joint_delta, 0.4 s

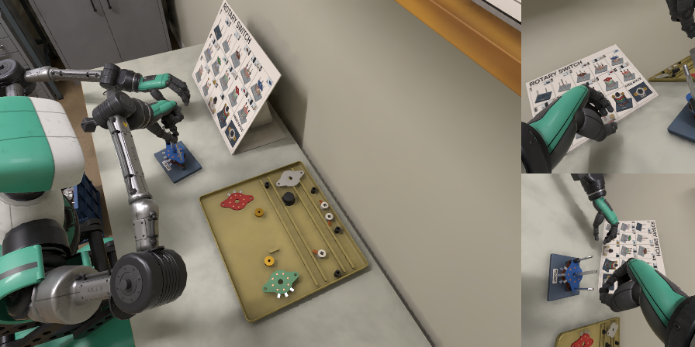R joints 146 31 -78 111 92 -78 16, 499 26 165, 35 -19 -92, 47 88 0, 1, tips 16 35 124, 16 57 126, 7 45 63, -10 43 56, -22 42 51. L joints 112 97 -79 134 74 -20 35, 569 224 78, 50 -43 -75, -75 22 -63, 20, tips 15 -30 124, 21 -64 125, 4 -65 125, -12 -65 122, -27 -67 109. Torso joints 51. Base. Camera 432 -577 806, 27 51 -82, 89 -45 2

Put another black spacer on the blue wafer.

R493500491516486512515499t502513496i501489496m500500500r500499500l501499501 L500500500500501500499501t500500500i500500500m500500500r500500500 B500500500
